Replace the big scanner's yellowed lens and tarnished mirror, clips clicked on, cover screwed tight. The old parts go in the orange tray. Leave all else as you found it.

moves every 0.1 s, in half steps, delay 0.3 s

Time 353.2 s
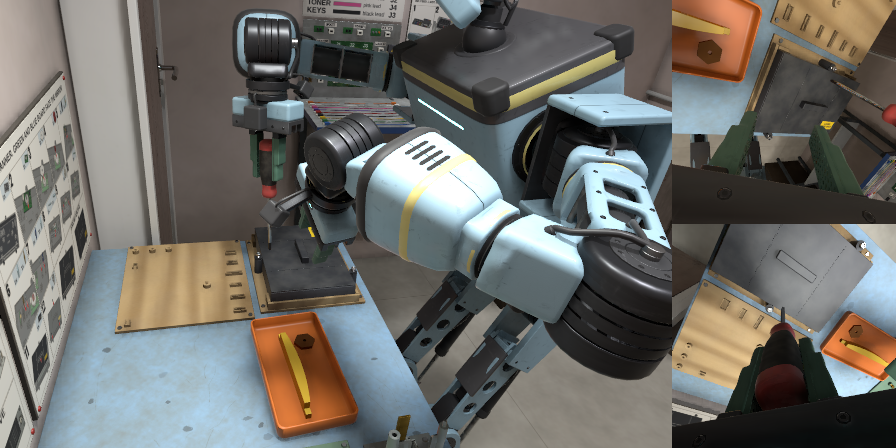C529 R482587446503600491591493460029e475550530 L503595411487587547468452581050e568556335

L528526441471572518500e523496495
L526526439471574516500e523494495
L526524439470576512500
L530524438471578508500
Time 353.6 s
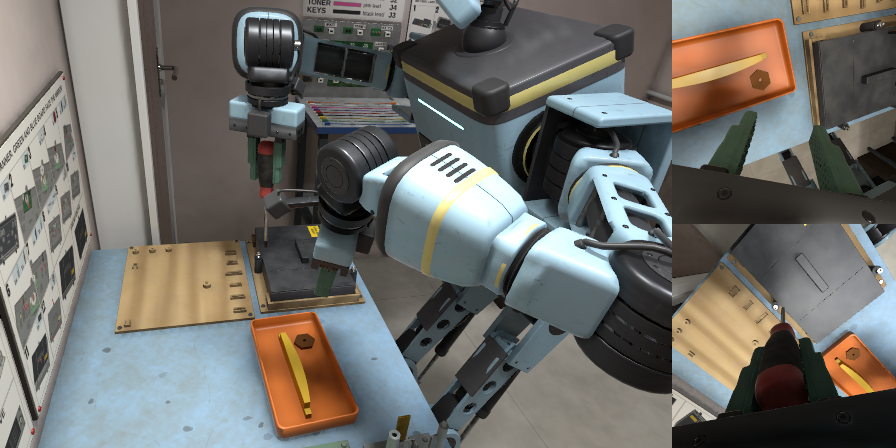C529 R481587444500600500598500478029e477546520 L509601398491594532522471593050e574557333

L530526438475578505500
L528524439476576503500
L523520446478568501500
L520518457481556498500
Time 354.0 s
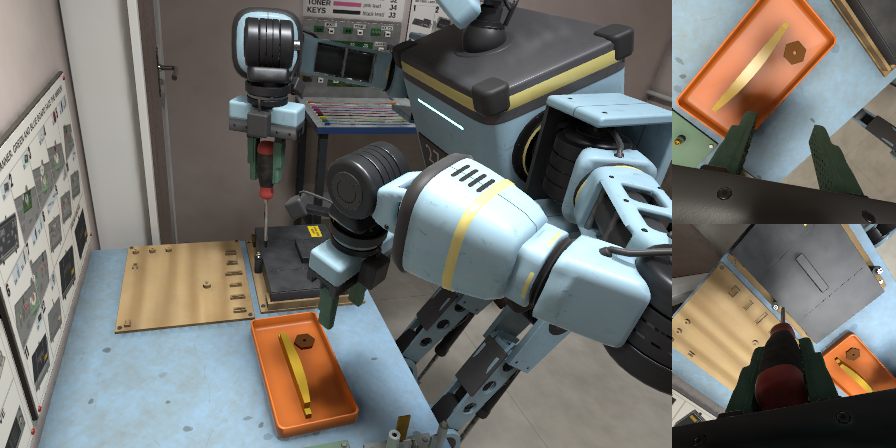C529 R481587444500600500598500478029e477546520 L515606385496599515571492570050e579557332

L514512470489538498500
L505504487496516499500
hold
hold
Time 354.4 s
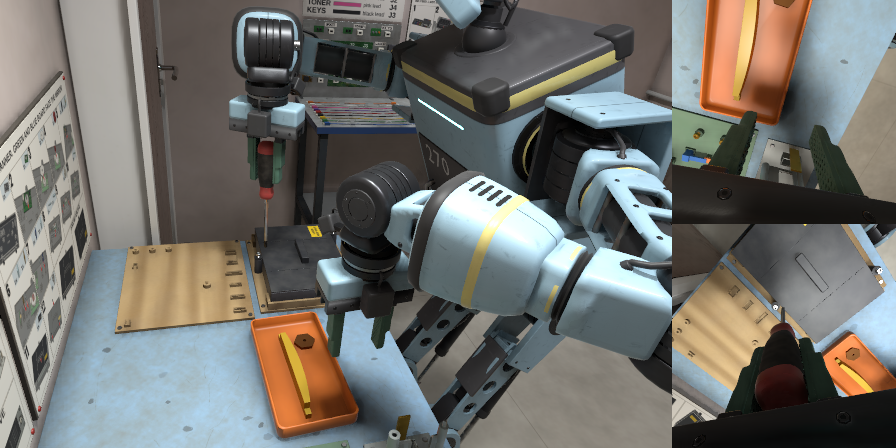C529 R481587444500600500597500478029e477546520 L520611374499600501595500531050e584558331

L500500500500500500500
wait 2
R489510506498500500500
R478520511496500503500
R481522508
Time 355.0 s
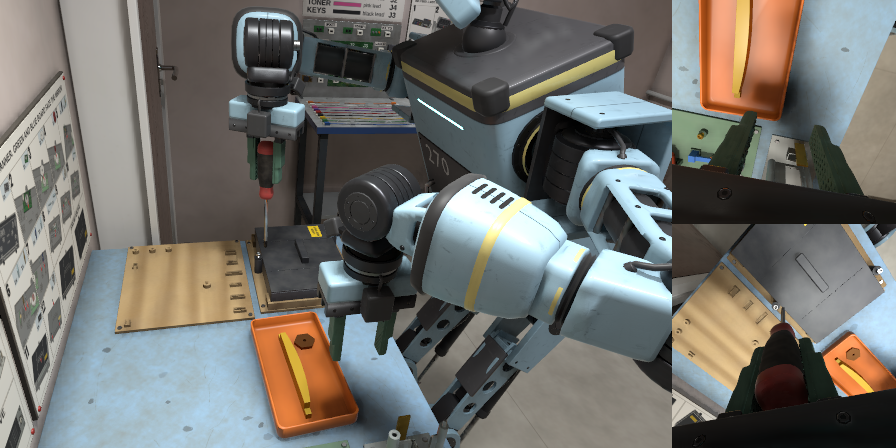C529 R481587444500600500597500478029e477546520 L520611373500600500596500527050e585558331

R495516503498500500500
R500512500 L500500500
R500512500
R500510500
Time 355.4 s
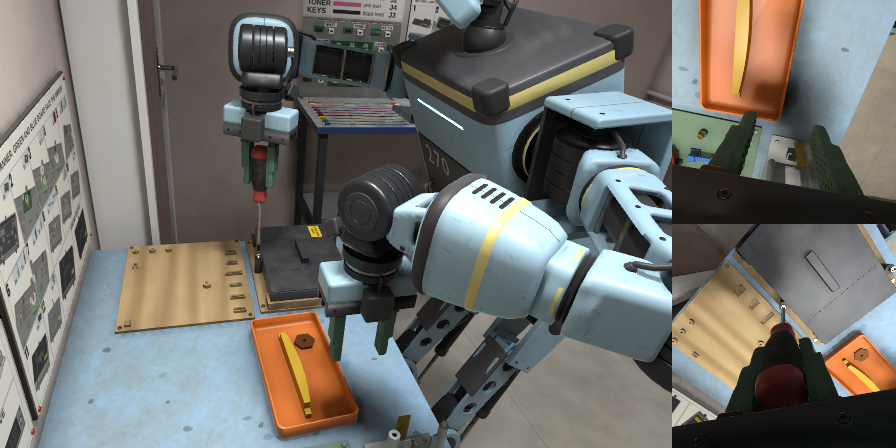C529 R478590446499600499597501478029e476548523 L520611373500600500596500527050e585558331

hold
hold
R498510500500550500500
R496508501502598498500e500492502
